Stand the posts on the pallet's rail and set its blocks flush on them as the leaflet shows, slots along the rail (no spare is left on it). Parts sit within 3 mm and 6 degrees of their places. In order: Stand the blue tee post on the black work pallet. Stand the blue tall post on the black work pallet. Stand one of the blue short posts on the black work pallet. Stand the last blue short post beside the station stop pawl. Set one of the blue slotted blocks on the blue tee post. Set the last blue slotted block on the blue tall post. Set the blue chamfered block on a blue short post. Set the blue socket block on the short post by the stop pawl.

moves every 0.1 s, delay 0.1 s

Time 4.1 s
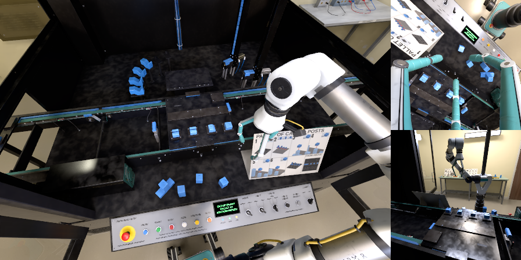C555 R549631320500600500406500467068t500459700i535520700m465520700e607583257

B503491502
hold
hold
hold
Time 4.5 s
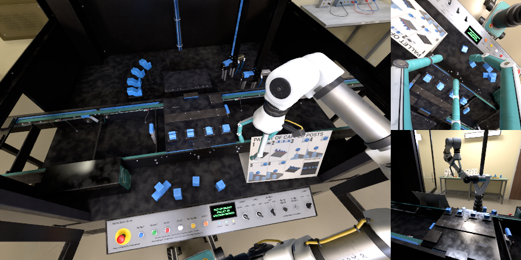C555 R548631320500600500406500467068t500459700i535520700m465520700e605583256

hold
hold
hold
R500500499
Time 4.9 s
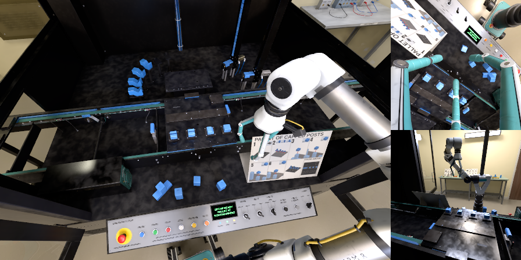C555 R550631321500600500406500467068t500459700i535520700m465520700e608584257

hold
Re502498502
hold
Re504494501
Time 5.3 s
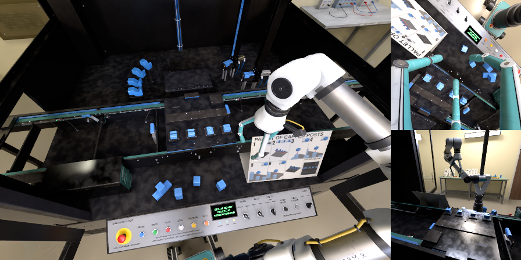C555 R550632321500600500406500467068t500459700i535520700m465520700e608584257

Re504493501
Re505491501
Re505490501
R499500499e505490501
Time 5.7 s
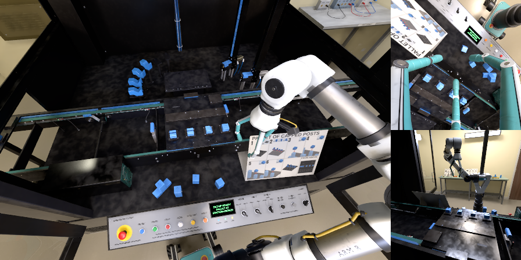C555 R548636326500600500406500467068t500459700i535520700m465520700e607584262

R499500499e505488501
Re506487501
Re506485501
Re506485501
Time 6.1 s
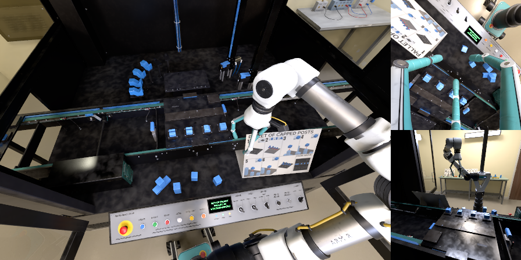C555 R546642333500600500406500467068t500459700i535520700m465520700e606585268

Re506484502
Re507483502
Re507482502
Re506481502
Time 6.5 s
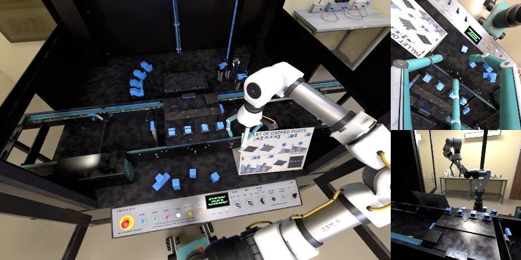C555 R543651340500600500405500467068t500459700i535520700m465520700e605587276

Re506481502
Re506481503
Re506481503
Re506482504
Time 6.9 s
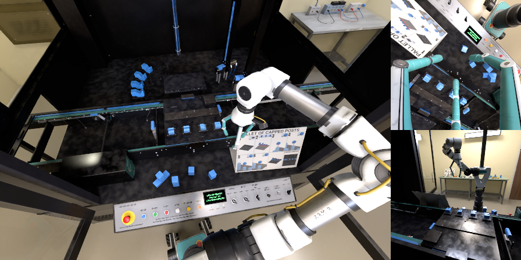C555 R541660347500600500406500467068t500459700i535520700m465520700e603589284

Re506482504
R499499498e506482504
Re505481504
Re505481505
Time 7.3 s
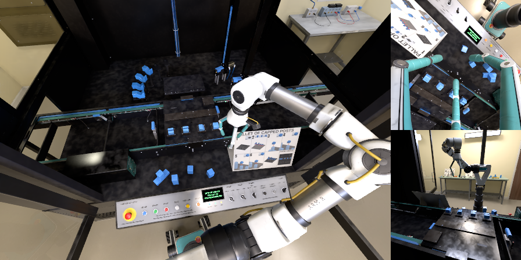C555 R539669352500600500406500467068t500459700i535520700m465520700e602590290

Re505481505
Re505482506
Re505482506
Re504482506
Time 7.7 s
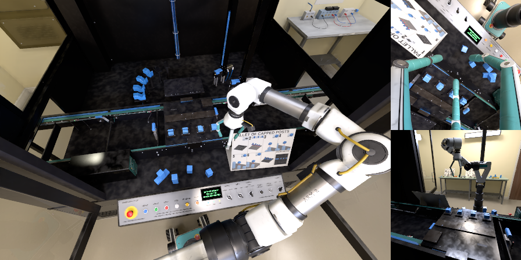C555 R538677356500600500406500467068t500459700i535520700m465520700e602593295

Re504482506
Re504483507
Re504483507
R499498498e504483507
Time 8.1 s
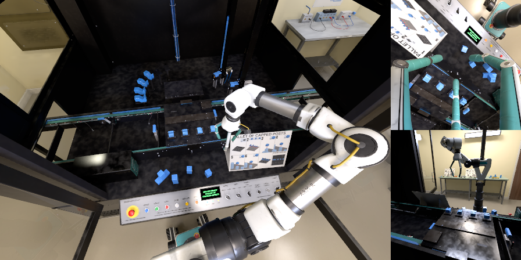C555 R537686358500600500406500467068t500459700i535520700m465520700e601595299

Re503483507
R499498498e503483508
Re503483508
Re503484508
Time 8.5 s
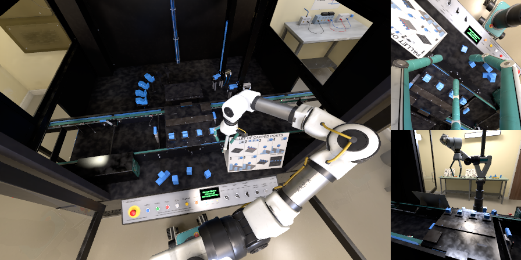C555 R536696359500600500406500467068t500459700i535520700m465520700e600596304

Re502487507
Re502489506
Re502491505
R499497499e503493504
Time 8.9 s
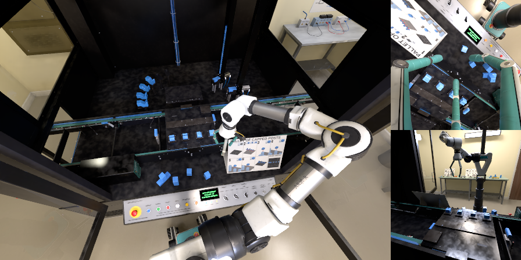C555 R536703360500600500406500467068t500459700i535520700m465520700e600599306

Re503494504
hold
Re503497502
hold
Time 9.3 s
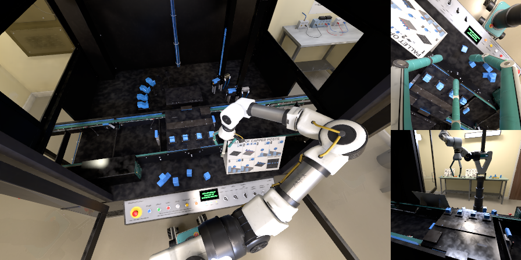C555 R536707360500600500406500467068t500459700i535520700m465520700e600600308

R499498498
hold
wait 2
R498498498
R497498496499501501500
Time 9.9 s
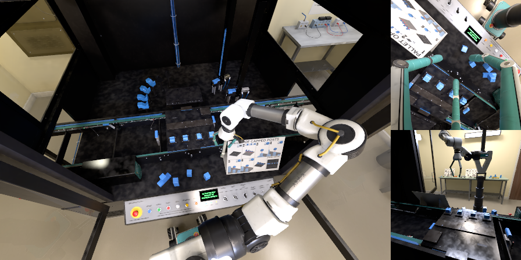C555 R536708360500600500406500467068t500459700i535520700m465520700e600600308

R494499493498502504500e506502498
R491499490497504506500e508503497
R488498488496506509500e509503495
R485497486494508511500e511506493
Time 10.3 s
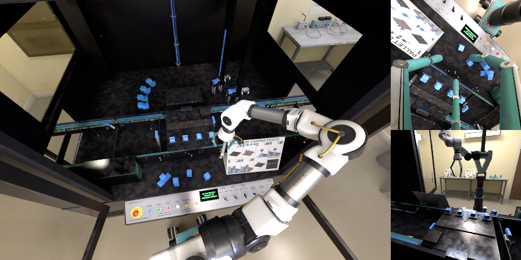C555 R534709358495600497405495470068t500459700i535520700m465520700e600601308

R481496485493510514500e512507491
R478494485492512516500e514508490
R475492485491515518500e516509489
R473488487490517520500e517511488
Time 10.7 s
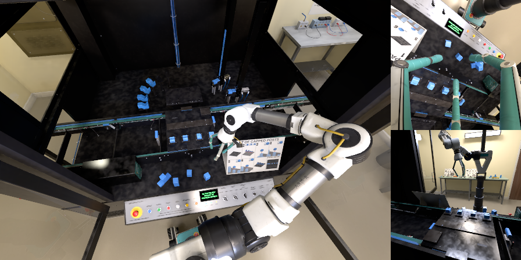C555 R526708353479597491404477483068t500459700i535520700m465520700e603601306

R472485491489519522500e519512487
R472481497488522524500e519513486
R473479503488525525500e521515485
R476477510487528526500e521517484
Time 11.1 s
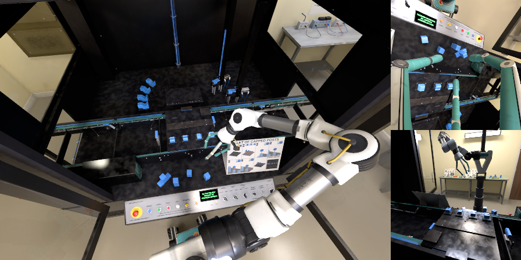C555 R515702350452587487412453509068t500459700i535520700m465520700e607604302

R481476518486531526500e522518484
R488477525485533526500e522520484
R496480533484536525500e522521483
R505485538483538524500e521523483
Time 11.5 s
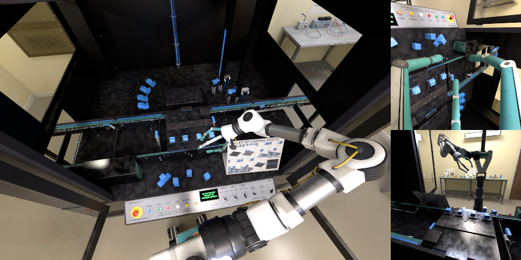C555 R507692360423564499445434551068t500459700i535520700m465520700e615609296

R515493542481540523500e521523482
R525503543478541521500e520524484
R534516542476542519500e519525485
R541529536473541517500e518526485
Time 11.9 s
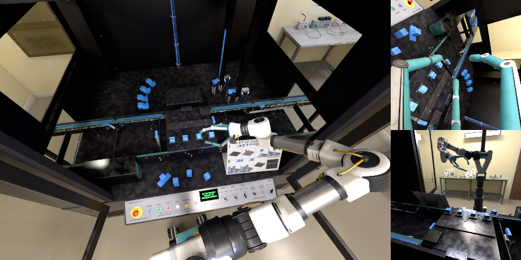C555 R514691376414546524493443582068t500459700i535520700m465520700e621617291

R545543528471541515500e516526486
R549556518470539511500e514525487
R555567509474535502500e512520487
R561569500483527487500e509512485
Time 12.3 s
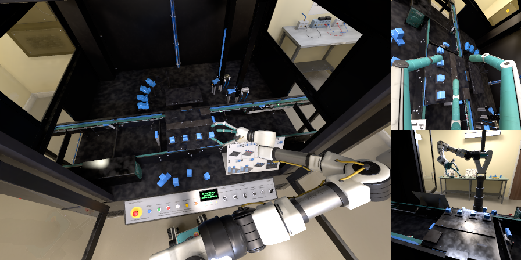C555 R531708386424546546539475589068t500459700i535520700m465520700e626625286

R565560493493515473500e506502483
R563545486499503463500e503494482
R561531482502493460500e501488482
R557523477500488461500e499486484
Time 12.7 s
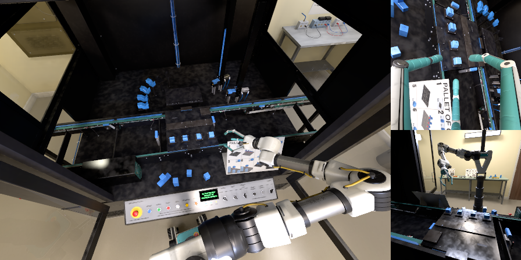C555 R552727385447567551541468585068t500459700i535520700m465520700e627626282

R554519471498484463500e498486485
R550516466495482466500e499489486
R546512462492481469500e500491486
R542509460490481473500e500493486
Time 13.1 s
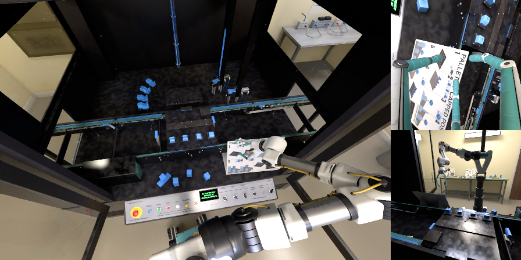C555 R572735375470586542509459591068t500459700i535520700m465520700e627622276

R538506458488481477500e500495486
R533504457488480480500e500496486
R529501458487481484500e501497487
R524500459487482486500e501499489
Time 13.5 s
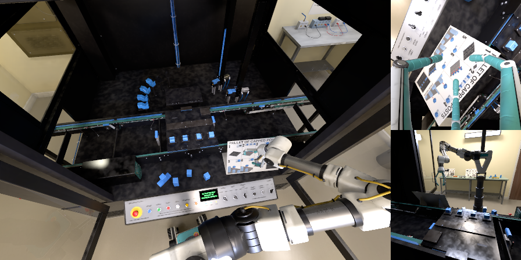C555 R587738360487596525478472593068t500459700i535520700m465520700e627619270

R521498463487483489500e501500491
R517498466488485491500e501500492
R513497470490486493500e501500493
R510497473491489495500e501500494
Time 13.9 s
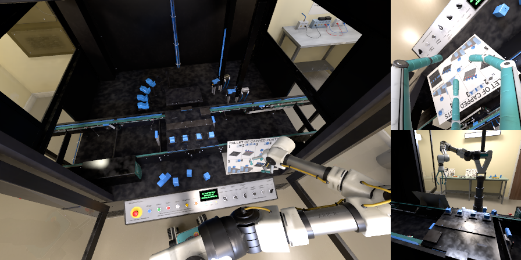C555 R595738347496599510458489590068t500459700i535520700m465520700e627618266

R508496478492491496500e501501495
R506497483494493497500e501501496
R503497489496495498500
R501498494
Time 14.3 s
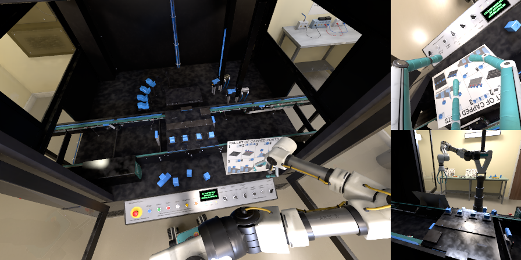C555 R598737339500600501448499585068t500459700i535520700m465520700e627618264

hold
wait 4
R498499500
hold
hold
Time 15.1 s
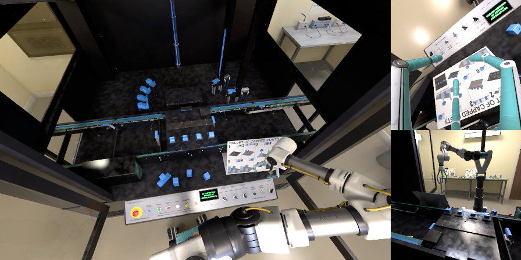C555 R598737338500600500446500584068t500459700i535520700m465520700e627618264

hold
hold
B500501504
B500500512
B499500523
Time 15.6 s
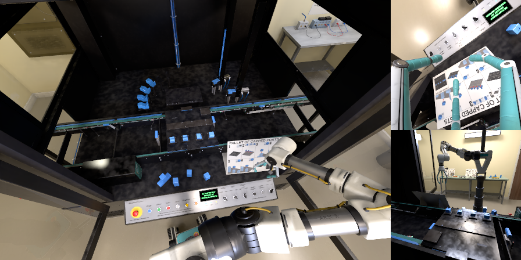C555 R598737338500600500447500584068t500459700i535520700m465520700e627618264

B498499534
B498499544
B498498554
B498499562
